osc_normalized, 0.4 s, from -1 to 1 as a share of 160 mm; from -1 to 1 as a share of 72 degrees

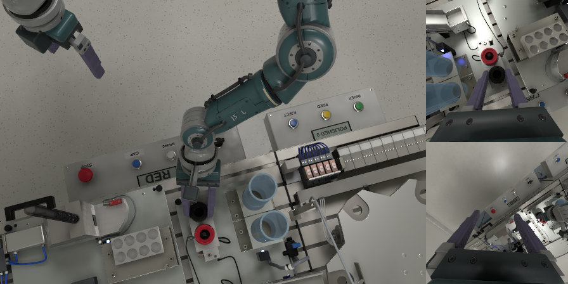R 295 10 1111, 0 0 -100, 0 100 0, 80. L 390 291 863, 47 24 -85, 46 -89 0, 38. Camera 444 357 1733, -22 -13 -97, -50 87 0

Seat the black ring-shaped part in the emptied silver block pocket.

[0.000, 0.000, 0.000, 0.000, 0.000, 0.000, -1.00, 0.000, 0.000, 0.000, 0.002, -0.006, 0.000, -0.30]
